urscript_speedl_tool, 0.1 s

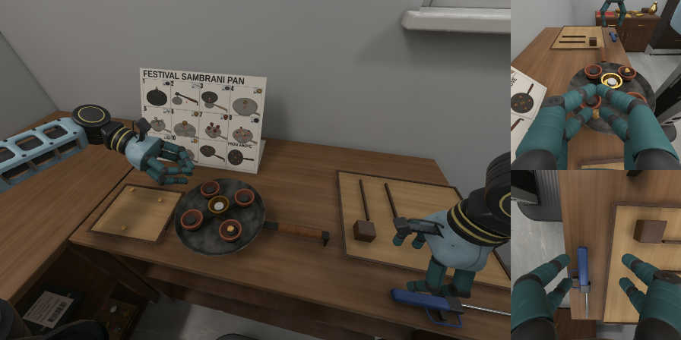R 300 389 142, 0 100 0, 17 0 99, 66, tips 19 -41 132, 19 41 131, -19 41 131, -19 -41 131. L -168 348 341, 86 46 -21, -24 0 -97, 0, tips 19 7 131, 19 -7 131, -19 -12 132, -19 12 132. Base. Head 12 45. Camera 494, 0 71 71, 100 0 0

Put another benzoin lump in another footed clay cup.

speedl(in_tool([0.000, 0.000, 0.000, 0.00, 0.00, 0.00]), a=5) # right
rq_move(105) # right
set_thumb([0.000, 0.000, 0.000]) # right
set_index([0.000, 0.000, 0.000]) # right
set_middle([0.000, 0.000, 0.000]) # right
set_ring([0.000, 0.000, 0.000]) # right
speedl(in_tool([0.008, -0.021, 0.112, 0.06, -0.07, -0.05]), a=5) # left
rq_move(255) # left
set_thumb([0.000, 0.000, 0.000]) # left
set_index([0.000, 0.000, 0.000]) # left
set_middle([0.000, 0.000, 0.000]) # left
set_ring([0.000, 0.000, 0.000]) # left
set_base([0.000, 0.000, 0.00])
set_head([0.00, 0.00])
